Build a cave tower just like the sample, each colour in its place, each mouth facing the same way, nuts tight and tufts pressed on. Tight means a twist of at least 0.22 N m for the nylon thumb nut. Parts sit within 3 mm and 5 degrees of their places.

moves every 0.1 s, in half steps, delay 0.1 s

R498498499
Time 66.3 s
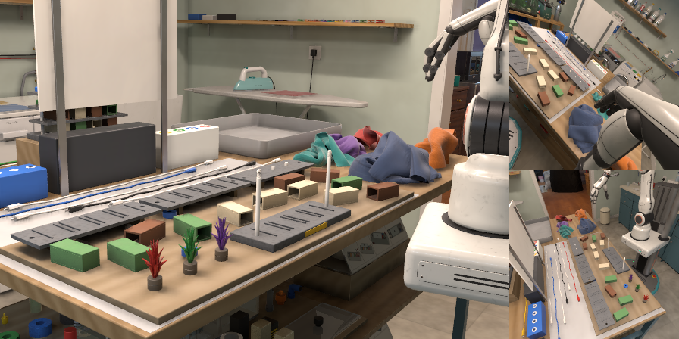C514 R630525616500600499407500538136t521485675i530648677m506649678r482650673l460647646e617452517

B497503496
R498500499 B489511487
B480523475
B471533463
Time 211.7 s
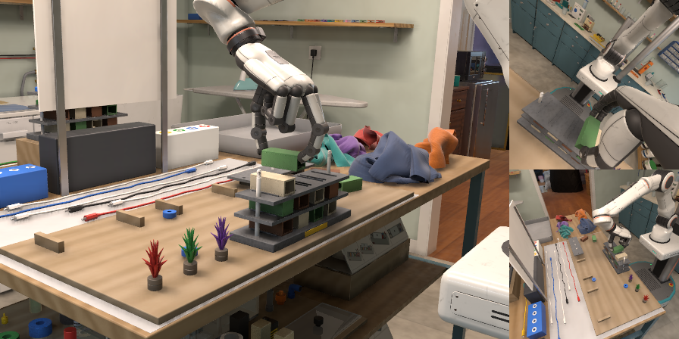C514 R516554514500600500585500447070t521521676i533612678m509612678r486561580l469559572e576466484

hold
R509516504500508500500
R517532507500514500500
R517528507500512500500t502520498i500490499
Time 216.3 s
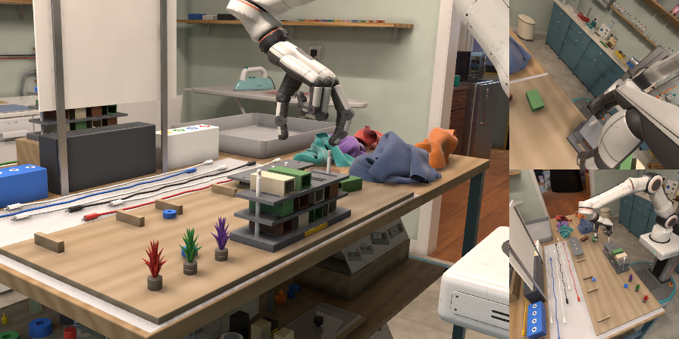C514 R532555559500600499595500470090t521511677i534622678m509622678r486557594l469556584e577472501

R530540594503478500500
R530540591504480501500
R531540593504486501500
R530538591504492501500
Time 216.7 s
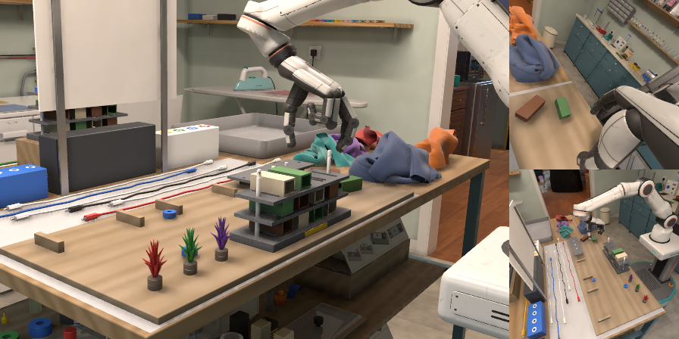C514 R538564579500600499599500485090t521511677i534622678m509622678r486557594l469556584e576479510

R530542594
R530542591
R528540590
R528540590
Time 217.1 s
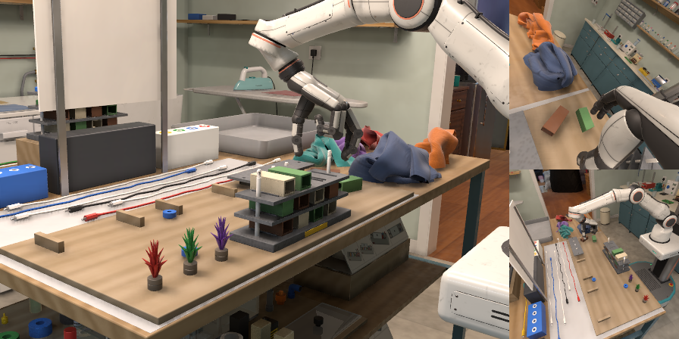C514 R544573599500600499599500487090t521511677i534622678m509622678r486557594l469556584e574493522

R526538579
R523534564
R513520537
R503506512
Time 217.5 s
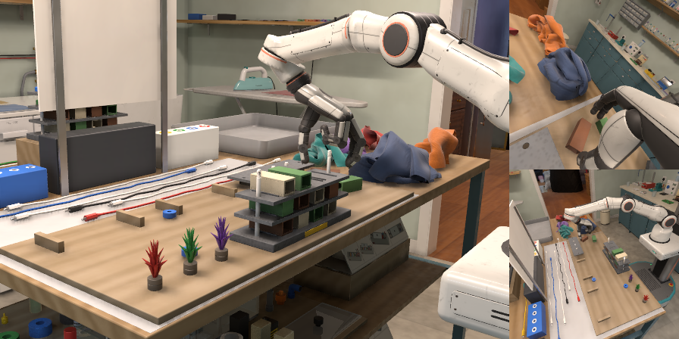C514 R549581615500600499599500487090t521511677i534622678m509622678r486557594l469556584e574507531

hold
hold
hold
R501498498
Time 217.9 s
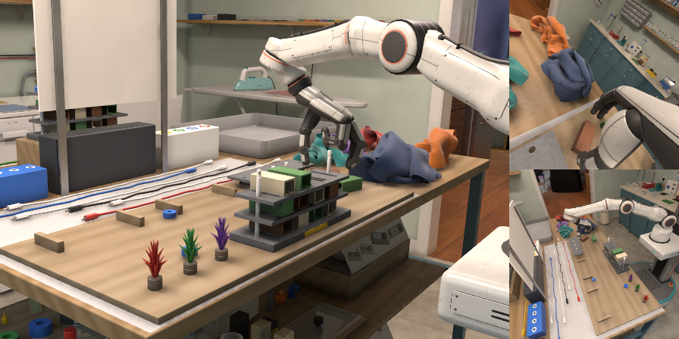C514 R549581616500600500599500487090t521511677i534622678m509622678r486557594l469556584e574506530

R498510499
R493532500500498500500
R493542500
R498532499
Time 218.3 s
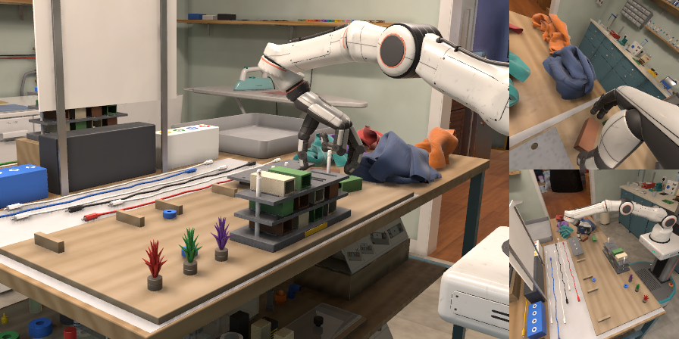C514 R547587616500600500599500488090t521511677i534622678m509622678r486557594l469556584e573510531

R501516498
hold
hold
Rt500502500i500497500m500497500
Rt500508500i500491500m500492500
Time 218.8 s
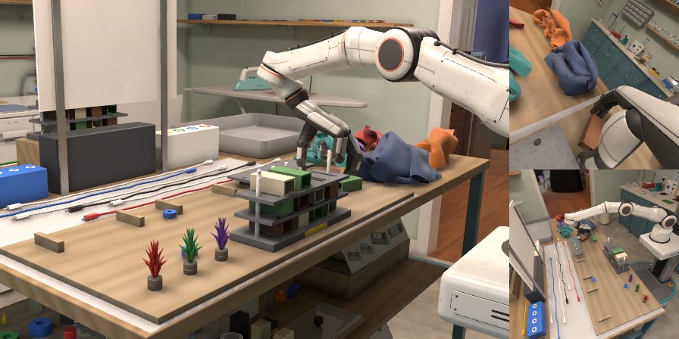C514 R547589616500600500599500488090t521511677i534622678m509622678r486557594l469556584e573510531

Rt500511500i500488500m500488500
Rt500511500i500489500m500488500
Rt500503500i500501500m500495500
Rt501500500i499500500m500500499
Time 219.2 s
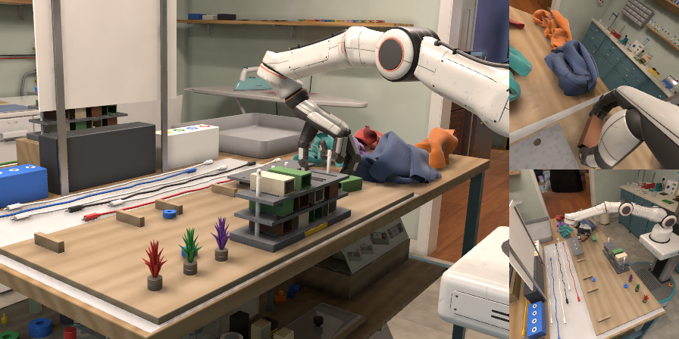C514 R547589616500600500599500488070t521520677i534611678m509610678r486557594l469556584e573510531

Rt501505499i499497500m500498499r500501497l501500498
Rt501511499i500493500m500495499r500500496l501501496
Rt500511499m500494499r500500496
R501490498t500512499i500492499m500492499r500500496l501501496
